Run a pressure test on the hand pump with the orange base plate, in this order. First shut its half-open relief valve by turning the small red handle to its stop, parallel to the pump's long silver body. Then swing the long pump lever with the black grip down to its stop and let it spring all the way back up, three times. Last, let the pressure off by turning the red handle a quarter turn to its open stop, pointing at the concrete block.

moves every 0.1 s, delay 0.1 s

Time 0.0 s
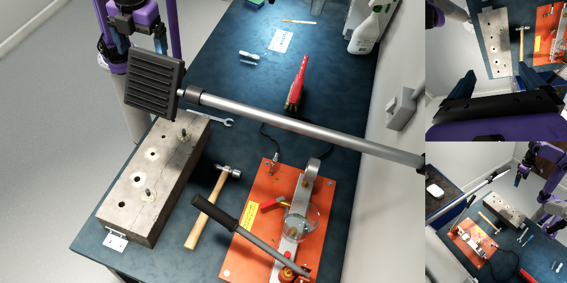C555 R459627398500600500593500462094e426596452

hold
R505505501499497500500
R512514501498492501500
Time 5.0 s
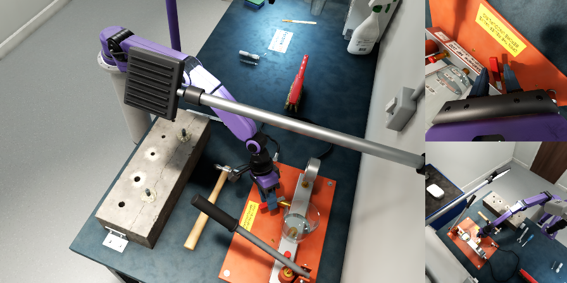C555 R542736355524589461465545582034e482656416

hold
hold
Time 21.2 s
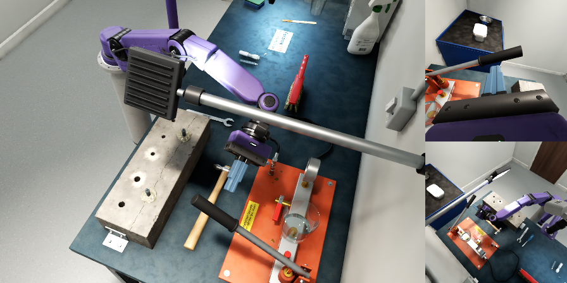C555 R509673334458542419412461525000e480638422

R520529511508500483500
R520528511508500483500
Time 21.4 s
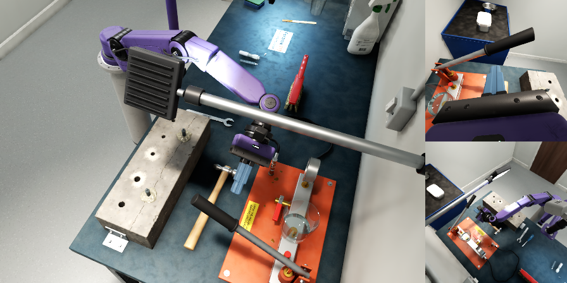C555 R514681337466554423406474523000e481639422

R518527511508501484500
R518528511508501484500
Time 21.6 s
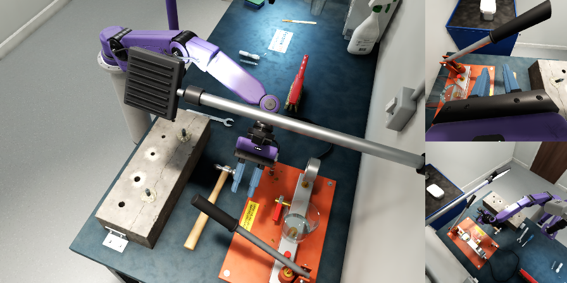C555 R517686339471560426404482523034e481639422

R519529512508501483500
R519528511507501483500
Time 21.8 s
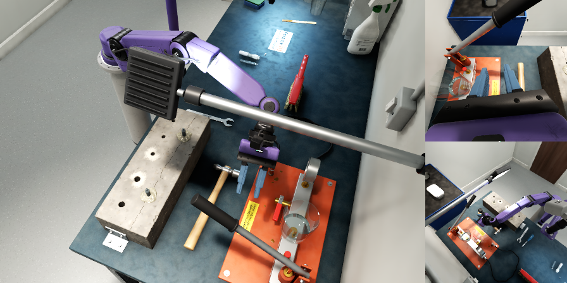C555 R522694342480570431403496523034e481640422

R520527511507501484500
R520527511508501484500
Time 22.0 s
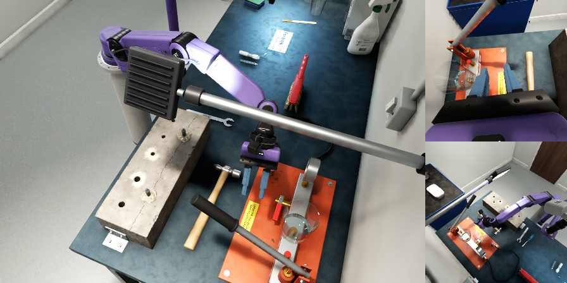C555 R527700345489575435403506524034e481641422

R520527511508500483500
R519527510508500483500
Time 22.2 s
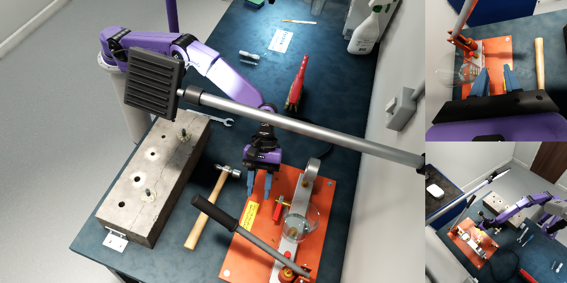C555 R530704346496579439404514525034e481641421

R519528511508501483500
R519528511508501483500
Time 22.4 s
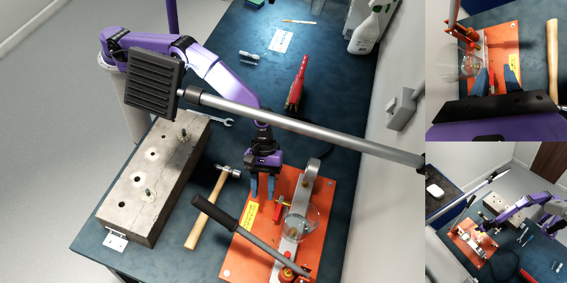C555 R534710349506582443407525527034e481642421

R519528510507501484500
R520529506507501485500
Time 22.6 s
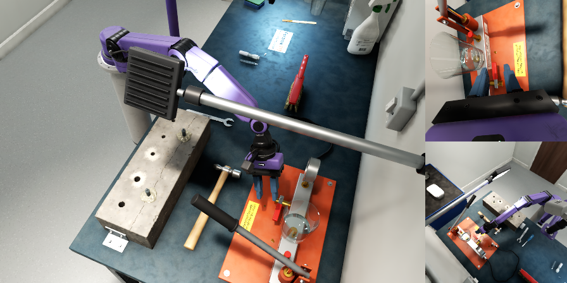C555 R539718351518584449412537530034e480645419

R521532503506500487500
R516531495504500492500
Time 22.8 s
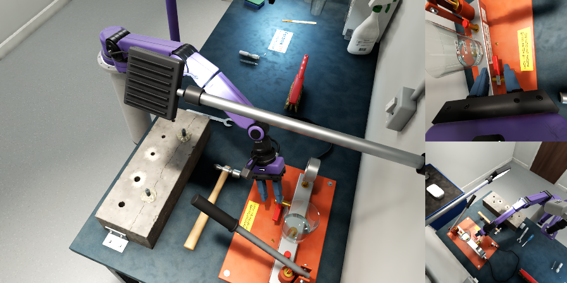C555 R544725352527584453417545533034e481650418

R513528490502500496500
R508522489
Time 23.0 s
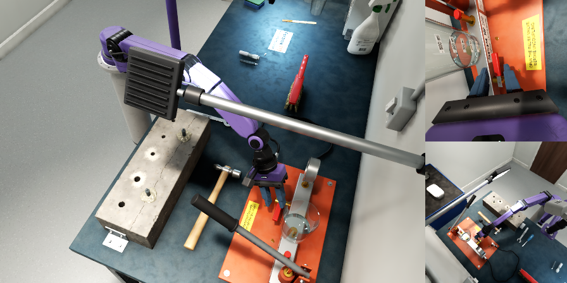C555 R546730351529584455418546533034e482654417

R506516492500499500476
R503509495
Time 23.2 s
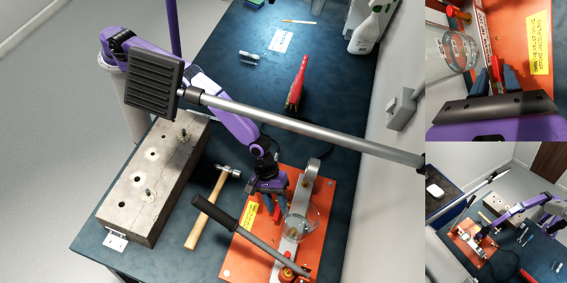C555 R548735349530584455418547533034e483662416

R501504498499500500500
hold
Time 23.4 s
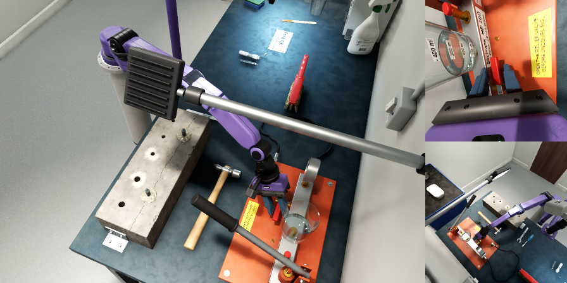C555 R549736348530584455418547533034e484666416

hold
R501499499
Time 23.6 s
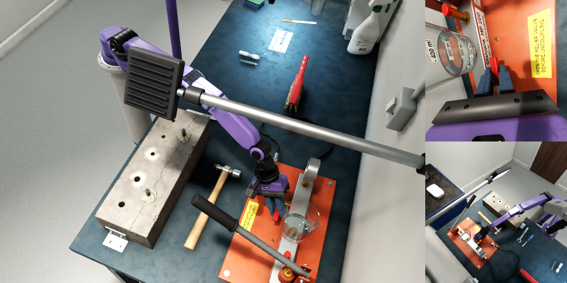C555 R548737348529584455418547533018e484666416

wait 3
R499499500501503498500
R498499500503507497500
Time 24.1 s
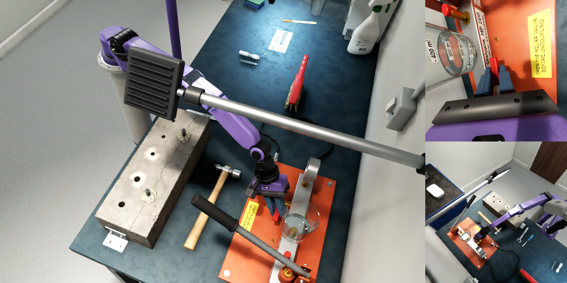C555 R548737348529584455418547533018e484666416

R496499501506511495500
R494499503508514493500
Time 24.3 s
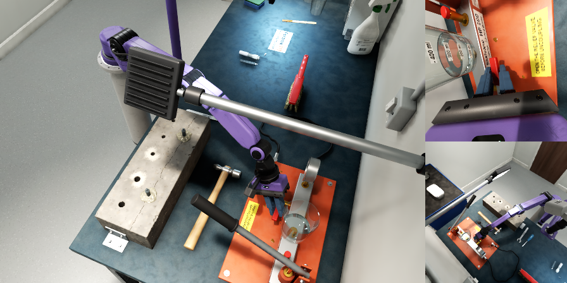C555 R548737348528584454420547537018e484666416

R493499504508515493500
R494499504508515493500
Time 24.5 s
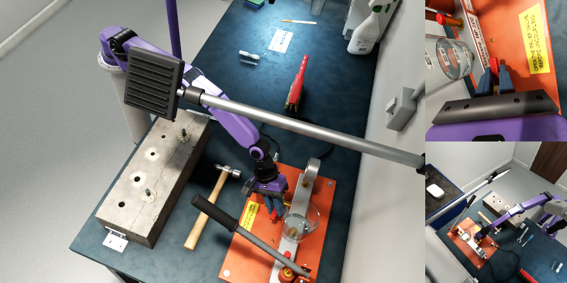C555 R546737349528585455427549548018e483663416

R494499504509515493500
R494499505509515493500
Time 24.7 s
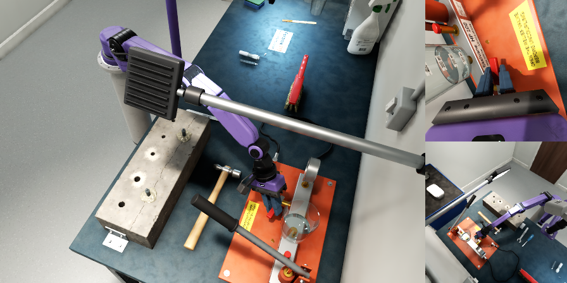C555 R546737350527585455433550555018e483662416

R495499505508516493500
R495500505508515493500
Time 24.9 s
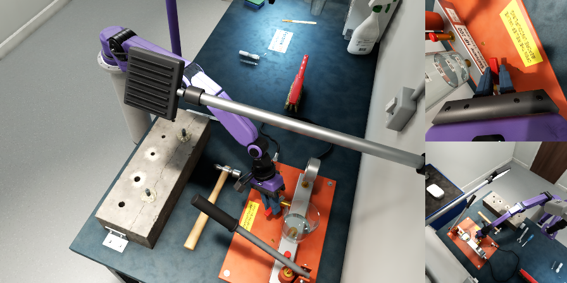C555 R544737351526586456441550563018e483660416

R495500506508515493500
R496500506508516493500
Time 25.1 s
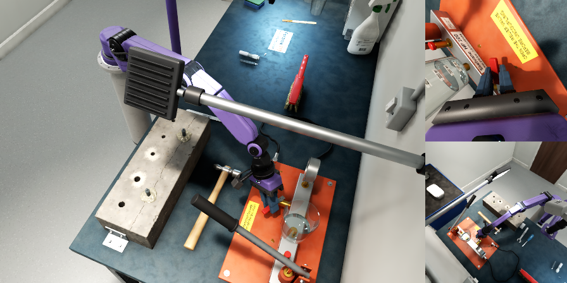C555 R543736352524587457449549571018e483659416

R496500506508516493500
R497501506508515493500
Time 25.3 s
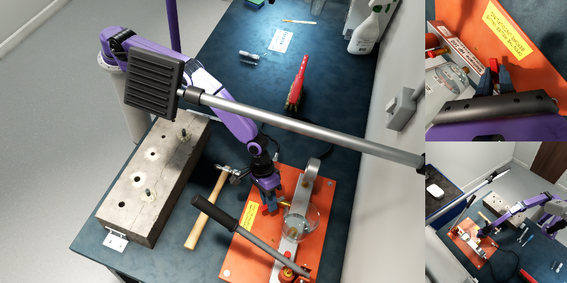C555 R542736354522588458462547580018e483657417

R497501506508516493500
R498501506507516492500
